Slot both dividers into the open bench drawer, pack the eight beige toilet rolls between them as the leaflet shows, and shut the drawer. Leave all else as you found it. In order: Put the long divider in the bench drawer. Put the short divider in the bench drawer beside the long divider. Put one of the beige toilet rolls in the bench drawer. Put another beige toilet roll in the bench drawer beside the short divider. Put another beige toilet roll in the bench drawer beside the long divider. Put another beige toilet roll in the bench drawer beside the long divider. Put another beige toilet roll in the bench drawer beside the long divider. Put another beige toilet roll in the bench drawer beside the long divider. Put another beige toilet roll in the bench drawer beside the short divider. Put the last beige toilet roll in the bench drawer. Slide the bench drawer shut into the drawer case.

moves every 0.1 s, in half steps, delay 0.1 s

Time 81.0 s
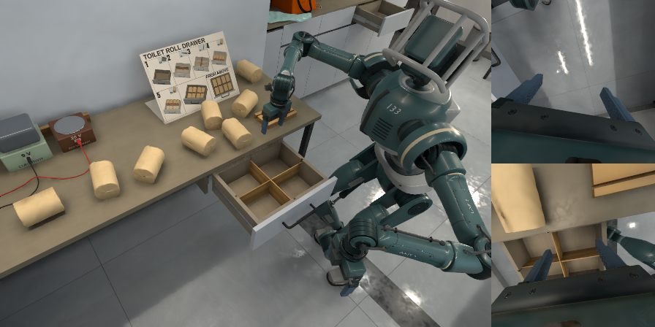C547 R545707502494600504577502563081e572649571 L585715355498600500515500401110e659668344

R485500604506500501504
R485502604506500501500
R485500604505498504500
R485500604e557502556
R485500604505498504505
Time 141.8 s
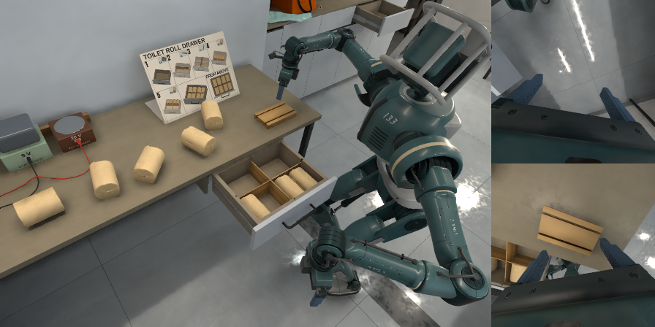C547 R558698552492600502534501594098e622653594 L565715348498600500503500400110e638668328

B501503497
B501503497
B502504496
B502504496
B502504496
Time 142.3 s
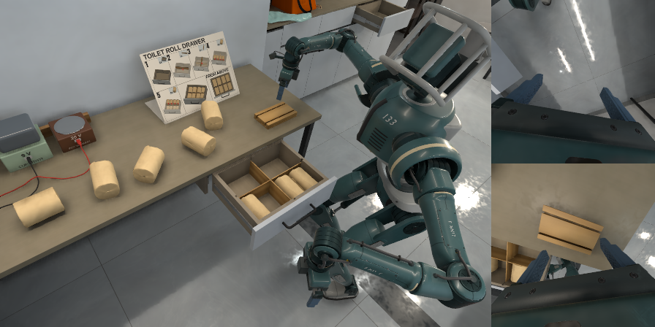C547 R558698551492600502535501594098e623653593 L563715347498600500501500400110e635668326

B501504495
B502505495
B502505495
B502505496
hold
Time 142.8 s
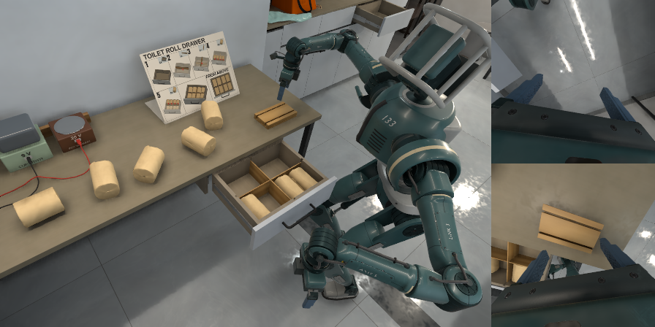C547 R559698550492600502537501593098e624653591 L561715347498600500500500400110e632668325

hold
hold
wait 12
L511494505500498500500
L523488509500494500496
L532482515500492500500e525358498
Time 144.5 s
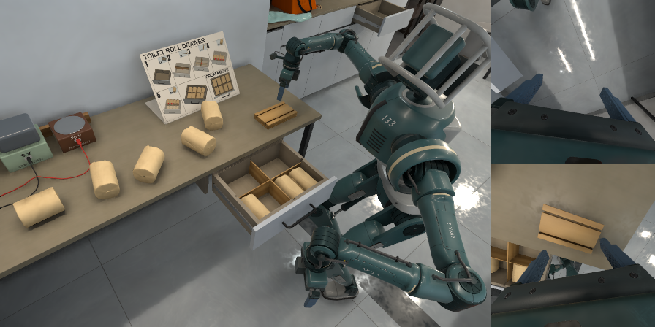C547 R559698550492600502536501593098e624653591 L562714347498600500501500400110e633666324

L539476519500490500493
L547472519501486502500
L553470522503484501497
L556468523502484499500
L554470524500486500500
